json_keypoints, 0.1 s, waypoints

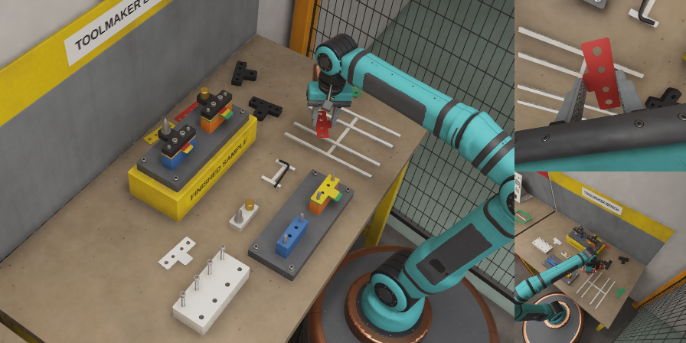R 403 -147 133, 0 0 -100, 90 44 0, 41. Camera 147 1043 1292, 22 -62 -76, -91 -41 7
{"arm": {"points": [403.1, -146.8, 252.6, 375.5, -160.7, 132.7, 430.3, -134.1, 132.5]}}

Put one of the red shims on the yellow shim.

{"arm": {"points": [378.3, -90.4, 252.6, 353.3, -96.1, 132.6, 402.6, -83.4, 132.5]}}
